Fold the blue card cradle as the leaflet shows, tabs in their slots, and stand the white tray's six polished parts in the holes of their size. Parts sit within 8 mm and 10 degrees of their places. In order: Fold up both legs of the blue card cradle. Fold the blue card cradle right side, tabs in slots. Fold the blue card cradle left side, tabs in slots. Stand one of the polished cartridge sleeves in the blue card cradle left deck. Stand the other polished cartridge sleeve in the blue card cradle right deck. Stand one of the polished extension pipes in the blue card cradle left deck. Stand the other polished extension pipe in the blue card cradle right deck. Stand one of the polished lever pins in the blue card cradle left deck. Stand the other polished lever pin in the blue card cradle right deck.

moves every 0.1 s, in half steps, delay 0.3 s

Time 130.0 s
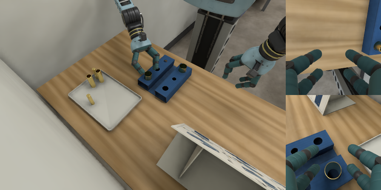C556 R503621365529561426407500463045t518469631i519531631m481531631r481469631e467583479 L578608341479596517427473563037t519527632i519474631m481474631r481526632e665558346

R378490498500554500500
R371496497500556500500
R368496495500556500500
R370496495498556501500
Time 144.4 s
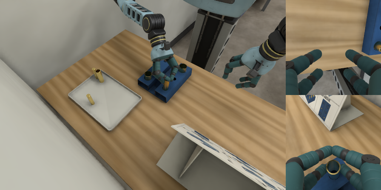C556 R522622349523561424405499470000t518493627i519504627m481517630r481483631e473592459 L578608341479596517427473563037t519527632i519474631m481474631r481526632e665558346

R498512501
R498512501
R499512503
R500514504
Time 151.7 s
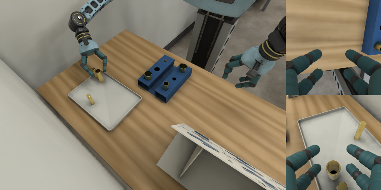C556 R447628369533561428409500458041t518471631i519529631m481530631r481471631e467584473 L578608341479596517427473563037t519527632i519474631m481474631r481526632e665558346

Rt500512500i500489500m500488500r500512500
hold
Rt500512500i500488500m500487500r500513500
Rt500504499i500494499m500493498r500507498
Rt500513495i500480492m500479491r500521491
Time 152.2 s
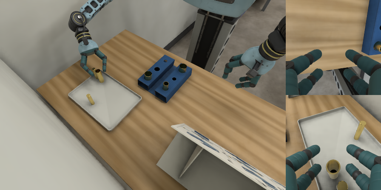C556 R447628369533561428409500458037t518474631i519527631m481527631r481473631e467584473 L578608341479596517427473563037t519527632i519474631m481474631r481526632e665558346

Rt501521489i500469482m500466480r500534480
Rt500521488i500468479m500462476r500538476
Rt500513493i500480488m500465479r500535479
Rt500511495i500483490m500467481r500533481
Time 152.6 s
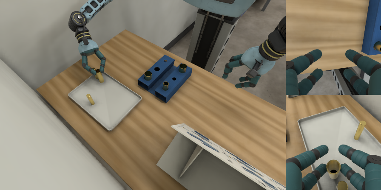C556 R447628369533561428409500458010t518487630i519513629m481517631r481483631e467584473 L578608341479596517427473563037t519527632i519474631m481474631r481526632e665558346

Rt500510495i500484491m500468482r500532482
Rt500509495i500485491m500469483r500531483
Rt500509495i500486492m500470484r500530484
Rt500508496i500487493m500471485r500529485
Ri500488493m500472485r500528485
Rt500507496m500472486r500528486
Ri500488493r500527486
Rm500473486
Rt500508496m500472485r500528485
Ri500487493m500471485
Rr500529485
hold
hold
hold
Ri500488493r500528485
Rm500472485
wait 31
R501486502
R501464502
R503438501
R503416501
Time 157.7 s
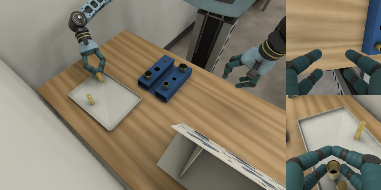C556 R447628369533561428409500458000t518493627i519504626m481517631r481484630e467584473 L578608341479596517427473563037t519527632i519474631m481474631r481526632e665558346

R511406502498498501500
R523404504498496501500
R551420507500492500500
R588446512500488500500
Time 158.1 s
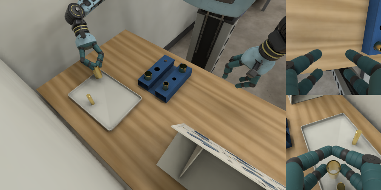C556 R447618369533561428409500458000t518493627i519504626m481517631r481484630e466581475 L578608341480596517427473563037t519527632i519474631m481474631r481526632e665558346

R619472516500486500500
R637488520500484500500e502490540
R644496519499482498500e502490535
R642500522499480498500
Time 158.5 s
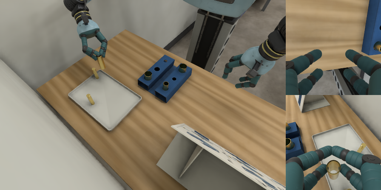C556 R457606370536561429411499454000t518493627i519504626m481517631r481484630e464576479 L578608341480596517427473563037t519527632i519474631m481474631r481526632e665558346

R642502520499480498500
R641502518499480498500
R642502516499482498500
R643502517501482497500
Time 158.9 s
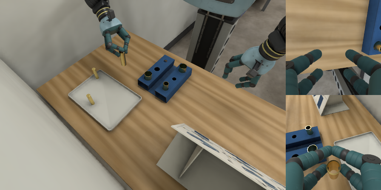C556 R480605374542561433416499446000t518493627i519504626m481517631r481484630e465574485 L578608341479596517427473563037t519527632i519474631m481474631r481526632e665558346

R628512517502484499500
R601526514500486500500
R565544508
R534556506499494498500
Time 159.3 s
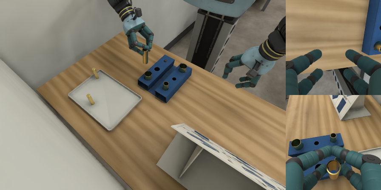C556 R504606377549561438422499438000t518493627i519504626m481517631r481484630e465575486 L578608341480596517427473563037t519527632i519474631m481474631r481526632e665558346

R512550504
R504532505
hold
hold
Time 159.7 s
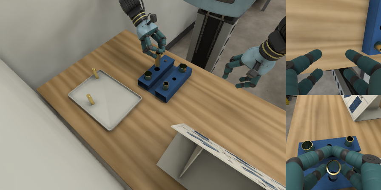C556 R515613378552561440425499434000t518493627i519504626m481517631r481484630e466579484 L578608341479596517427473563037t519527632i519474631m481474631r481526632e665558346

R501500502
hold
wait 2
R499506503
R498512501
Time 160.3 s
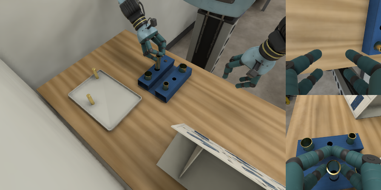C556 R515616378552561440425499434000t518493627i519504626m481517631r481484630e466580484 L578608341479596517427473563037t519527632i519474631m481474631r481526632e665558346

R498512501
hold
hold
hold
hold
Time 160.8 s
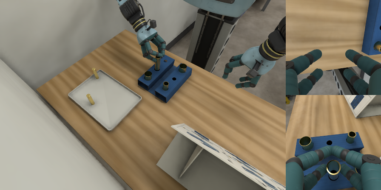C556 R515618378552561440425499434000t518493627i519504626m481517631r481484630e467581484 L578608341479596517427473563037t519527632i519474631m481474631r481526632e665558346

hold
R500500504
R500504504
R500508504
R499512503
R500514500
R500516500
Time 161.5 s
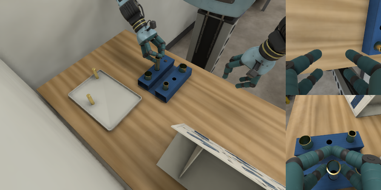C556 R515618378552561440425499434000t518493627i519504626m481517631r481484630e467581485 L578608341479596517427473563037t519527632i519474631m481474631r481526632e665558346

R503514501
R501514502
R501512502
R501512502
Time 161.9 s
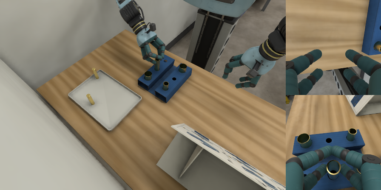C556 R515621378552561440425499434000t518493627i519504626m481517631r481484630e467582485 L578608341479596517427473563037t519527632i519474631m481474631r481526632e665558346

R501512502
R501512502
R501512502
R501512502
